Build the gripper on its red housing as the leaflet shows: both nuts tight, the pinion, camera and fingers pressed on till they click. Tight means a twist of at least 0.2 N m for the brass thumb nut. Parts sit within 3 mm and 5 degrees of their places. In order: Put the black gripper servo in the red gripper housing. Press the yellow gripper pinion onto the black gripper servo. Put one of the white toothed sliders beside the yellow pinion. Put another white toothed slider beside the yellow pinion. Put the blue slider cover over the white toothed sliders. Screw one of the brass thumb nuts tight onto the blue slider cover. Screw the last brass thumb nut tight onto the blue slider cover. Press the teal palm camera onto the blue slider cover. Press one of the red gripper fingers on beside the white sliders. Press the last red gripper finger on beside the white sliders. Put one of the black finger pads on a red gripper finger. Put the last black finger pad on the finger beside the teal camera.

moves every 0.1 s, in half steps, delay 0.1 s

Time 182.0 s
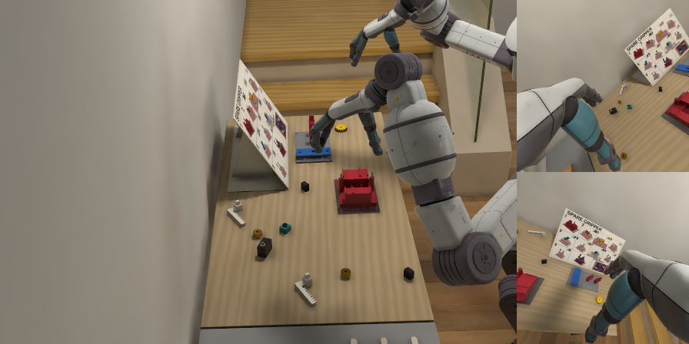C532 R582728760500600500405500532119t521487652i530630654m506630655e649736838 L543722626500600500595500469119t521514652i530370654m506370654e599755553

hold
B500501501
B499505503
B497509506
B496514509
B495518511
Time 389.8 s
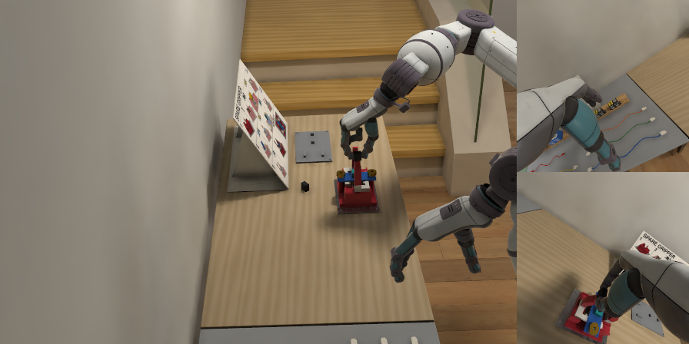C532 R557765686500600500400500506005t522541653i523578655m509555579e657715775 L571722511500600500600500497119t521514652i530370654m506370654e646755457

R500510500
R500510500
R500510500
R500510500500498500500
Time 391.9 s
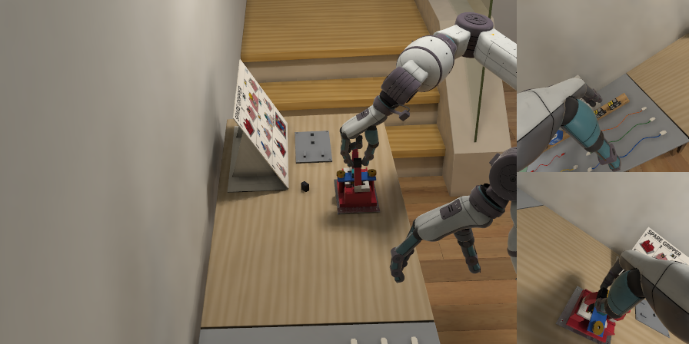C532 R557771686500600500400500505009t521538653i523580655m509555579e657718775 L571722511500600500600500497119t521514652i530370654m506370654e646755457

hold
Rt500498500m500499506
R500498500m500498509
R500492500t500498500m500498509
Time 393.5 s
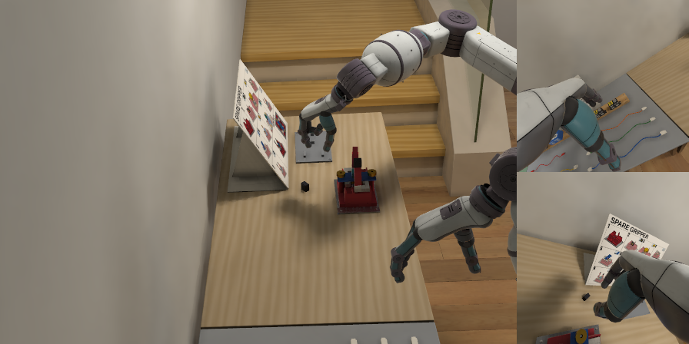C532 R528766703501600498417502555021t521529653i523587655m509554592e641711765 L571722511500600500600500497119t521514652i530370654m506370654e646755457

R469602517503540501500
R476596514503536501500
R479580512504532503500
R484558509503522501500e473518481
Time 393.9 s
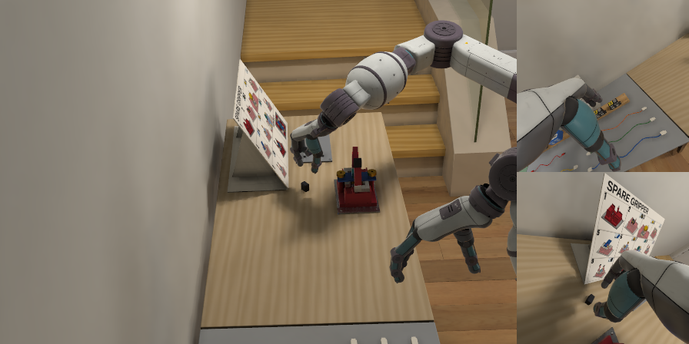C532 R521786707501600499435501576021t521529653i523587655m509554592e630717759 L571722511500600500600500497119t521514652i530370654m506370654e646755457

R490536508501514502500e483506486
R497516502
hold
hold
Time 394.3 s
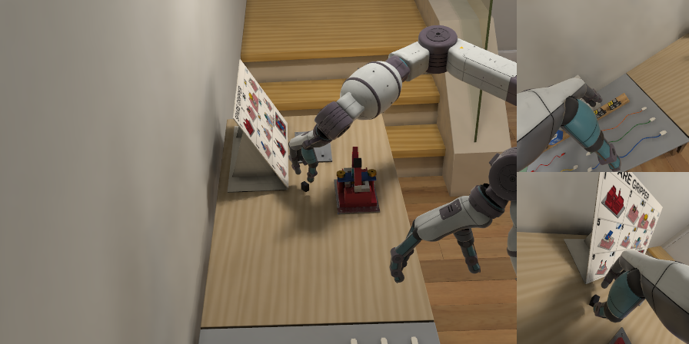C532 R519793708500600500443500582021t521529653i523587655m509554592e626719756 L571722511500600500600500497119t521514652i530370654m506370654e646755457

hold
R501510502
R501520502
R501530502
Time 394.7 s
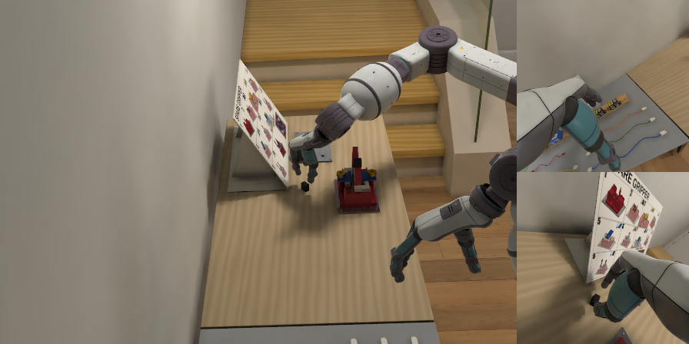C532 R519795709500600500443500582021t521529653i523587655m509554592e626720756 L571722511500600500600500497119t521514652i530370654m506370654e646755457

R500534500
R500532500
R500524500t500502500i500498500
R500518500t500505500i500494500
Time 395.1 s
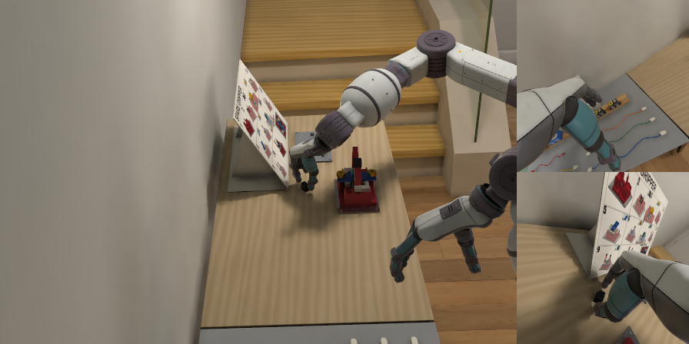C532 R519801709500600500442500582021t521529653i523587655m509554592e625723756 L571722511500600500600500497119t521514652i530370654m506370654e646755457

R500512500t500505500
Rt500504500i501494500
Rt500504500i501494500
R500500500i501494500
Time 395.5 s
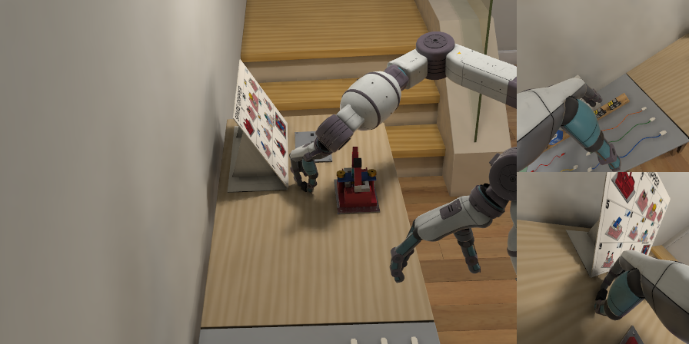C532 R519803709500600500443500582012t522534653i523581655m509554592e625724756 L571722511500600500600500497119t521514652i530370654m506370654e646755457

Rt499503500i500494500
Rt500504500i500499500
Rt500505499i500494498
Rt501511497i502488496m500500497
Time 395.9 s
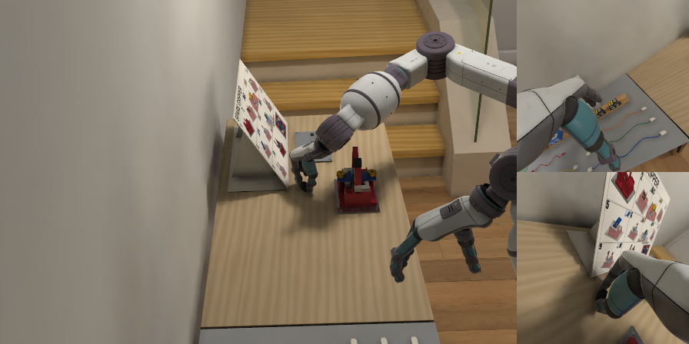C532 R519803709500600500443500582008t521537653i524577655m509554592e625724756 L571722511500600500600500497119t521514652i530370654m506370654e646755457

Rt502515495i503483494m500499496
hold
R500494500t502516496i503484495m500500496
R500486500m500500496e503488501
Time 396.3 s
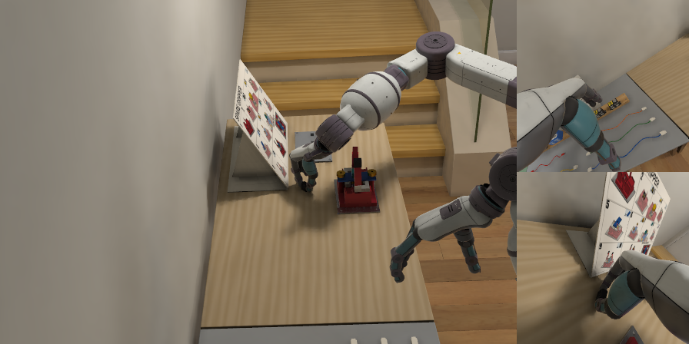C532 R519803709500600500443500582006t521538653i524575654m509553589e625724756 L571722511500600500600500497119t521514652i530370654m506370654e646755457

R504470500500496500500t502516496i502484495m500500496e506482503
R509454500500488500500m500500496e515478510
R518436499499480498500
R529422498499472498500m500500496
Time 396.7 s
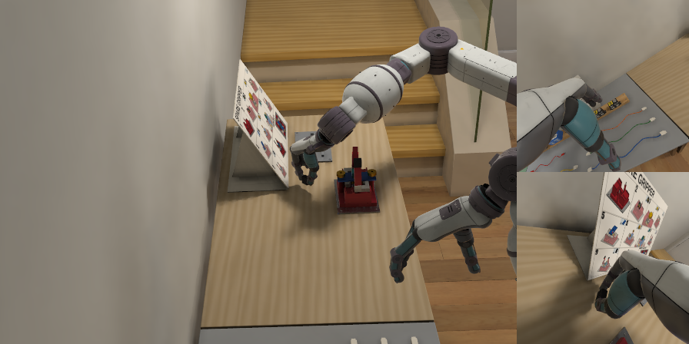C532 R521795709500600500438500578006t521538653i524575655m509553583e627721757 L571722511500600500600500497119t521514652i530370654m506370654e646755457

R536414498500464500500e555474538
R541410496500458500500e564474542
R547410494499456498500m500502498e566482541
R553412496499456498500e568488540
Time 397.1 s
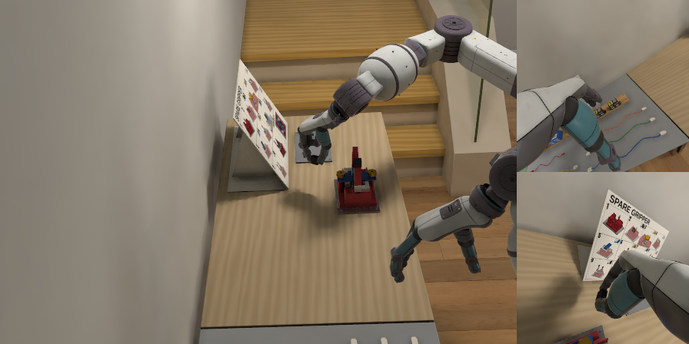C532 R529777708500600501418500558006t521538653i524575655m509553580e639716765 L571722511500600500600500497119t521514652i530370654m506370654e646755457

R562426496499458498500e573494542
R571442495497458499500e574502539
R578468493496458497500e577514540
R579488490496462497500e571530536
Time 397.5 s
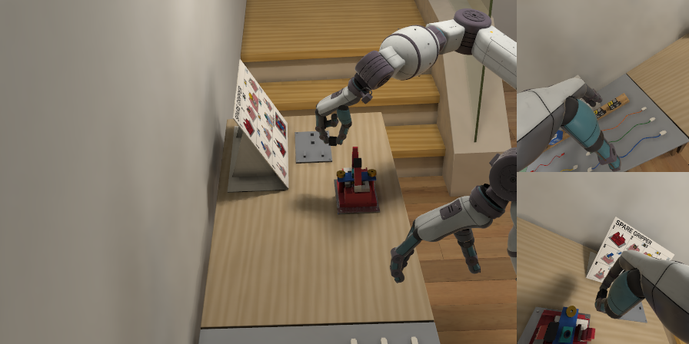C532 R543762706500600501404500528007t521538653i524575655m509555579e654714774 L571722511500600500600500497119t521514652i530370654m506370654e646755457

R567504493499470498500e554538527
R548512496499478498500
R526514497499488498500
R511510499
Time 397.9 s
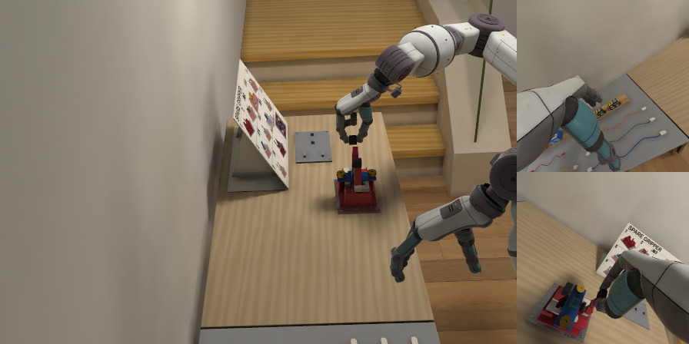C532 R556762705500600501400500508007t521538653i524575655m509555579e667721780 L571722511500600500600500497119t521514652i530370654m506370654e646755457

R504506500499498498500
hold
R500502500499500498500
hold
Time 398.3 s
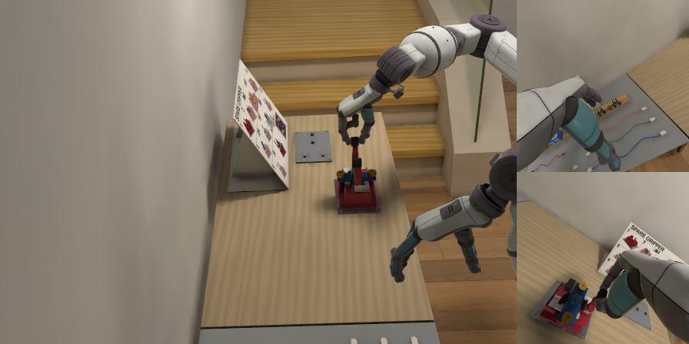C532 R557763705501600500400501507007t521538653i524575655m509555579e669722780 L571722511500600500600500497119t521514652i530370654m506370654e646755457

hold
R500502500499502498500
R502506499497504499500
R502510499
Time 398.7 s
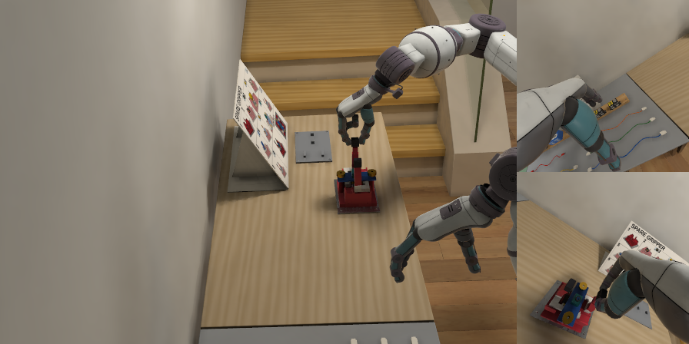C532 R557764705502600499400502508007t521538653i524575655m509555579e668722780 L571722511500600500600500497119t521514652i530370654m506370654e646755457

R500512500500502500500
R499512498
R499512498
R500514500
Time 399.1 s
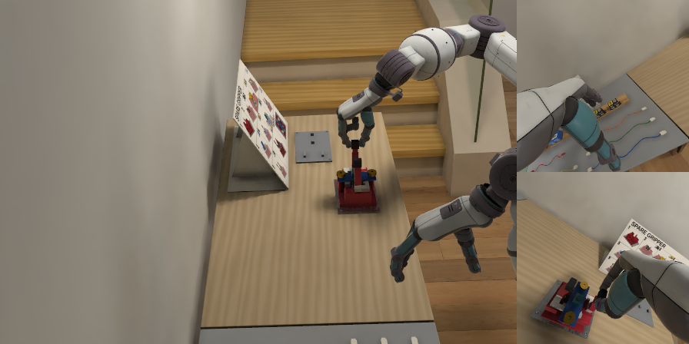C532 R557766705501600499400501509007t521538653i524575655m509555579e668722780 L571722511500600500600500497119t521514652i530370654m506370654e646755457

R500500500
hold
hold
R500502500
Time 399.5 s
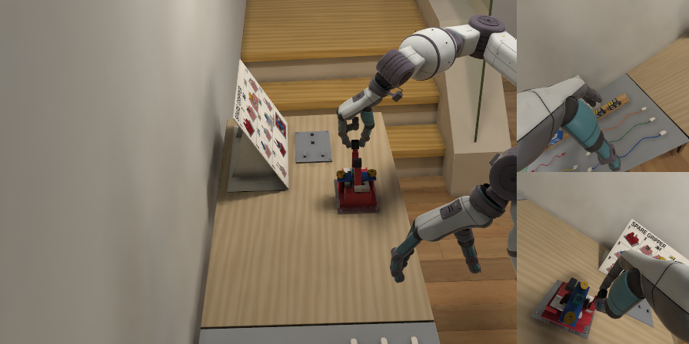C532 R557766705502600499400502509007t521538653i524575655m509555579e668722780 L571722511500600500600500497119t521514652i530370654m506370654e646755457

hold
hold
R500494500
R500488500
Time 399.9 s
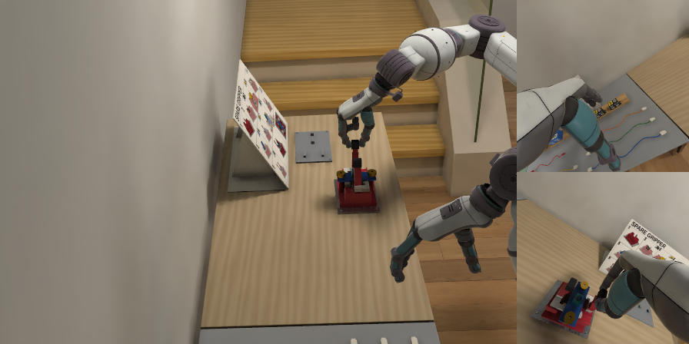C532 R557766704502600499400502509007t521538653i524575655m509555579e668722780 L571722511500600500600500497119t521514652i530370654m506370654e646755457

R500490500
R500496500
hold
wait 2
R500502500497498499500
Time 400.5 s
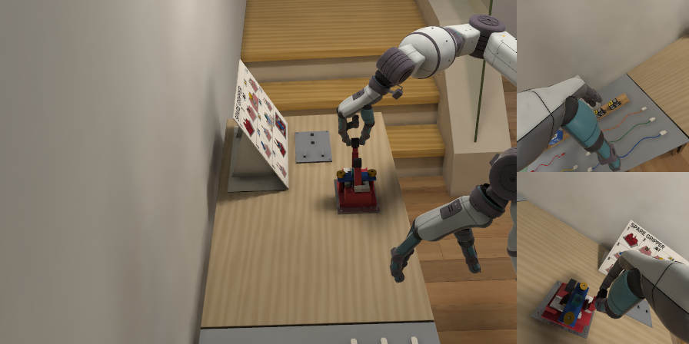C532 R557764704502600499400502509007t521538653i524575655m509555579e668722780 L571722511500600500600500497119t521514652i530370654m506370654e646755457

R499504503494496501500
R499508503496496500500
R500510500
R500510500
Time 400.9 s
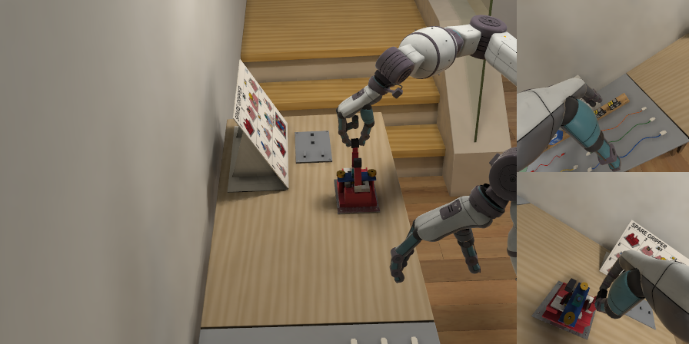C532 R557765705502600496400502507007t521538653i524575655m509555579e669723781 L571722511500600500600500497119t521514652i530370654m506370654e646755457

R500510500
R501512502
R500516504500500500500
R498500501
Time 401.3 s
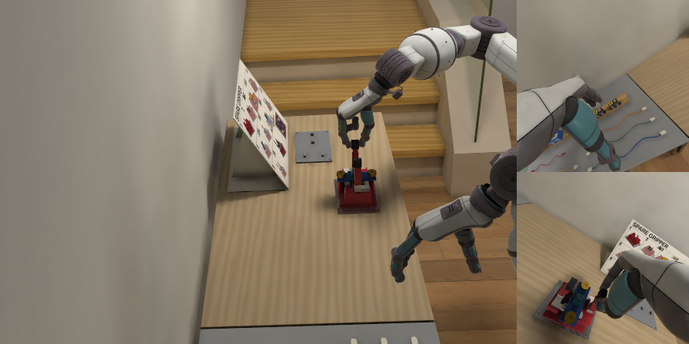C532 R557766705501600496400502507007t521538653i524575655m509555579e669723781 L571722510500600500600500497119t521514652i530370654m506370654e646755457

hold
hold
R501502502
hold
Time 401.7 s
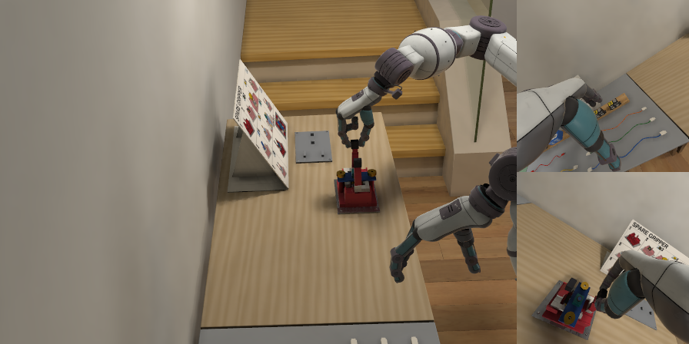C532 R557766705502600496400502507007t521538653i524575655m509555579e669723781 L571722511500600500600500497119t521514652i530370654m506370654e646755457

hold
R501496502
R501490502
R500490500
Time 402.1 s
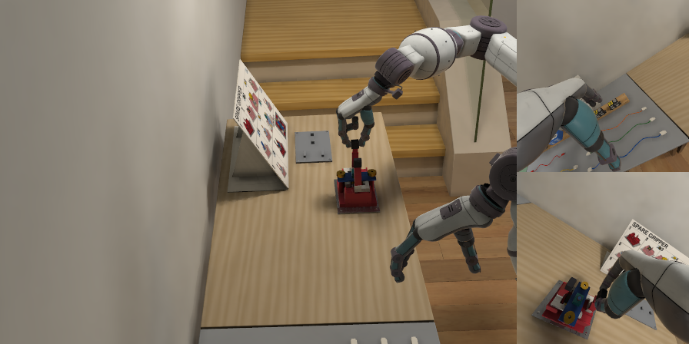C532 R557765705502600496400502507007t521538653i524575655m509555579e670724781 L571722511500600500600500497119t521514652i530370654m506370654e646755457

hold
hold
hold
R500500500498500501500
R501502497
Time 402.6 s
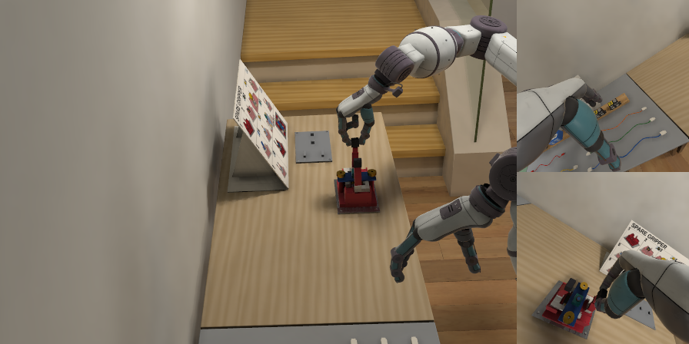C532 R557764705502600496400502507007t521538653i524575655m509555579e670723781 L571722511500600500600500497119t521514652i530370654m506370654e646755457

R501506497497498499500
R500510500
R500512500498500501500
R502512499
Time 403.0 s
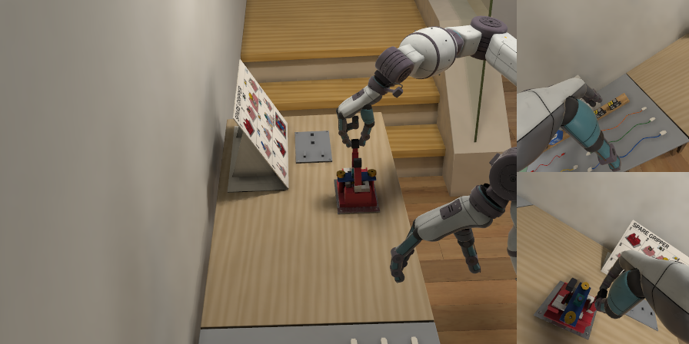C532 R557765705502600495400502506007t521538653i524575655m509555579e670724781 L571722511500600500600500497119t521514652i530370654m506370654e646755457

R503512501
R499516503
R497500499
R499500498
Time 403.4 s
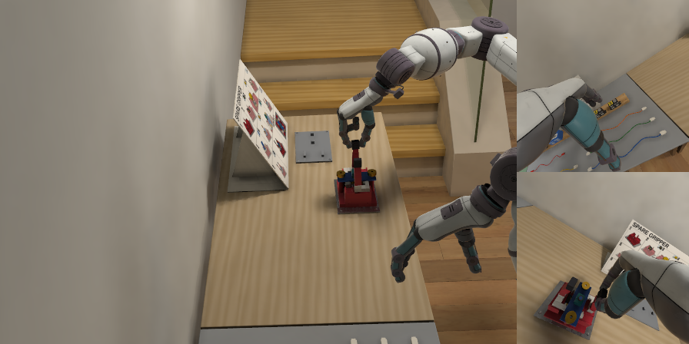C532 R557766705501600494400501506006t522539653i524575655m509555579e671725781 L571722510500600500600500497119t521514652i530370654m506370654e646755457

hold
hold
hold
hold
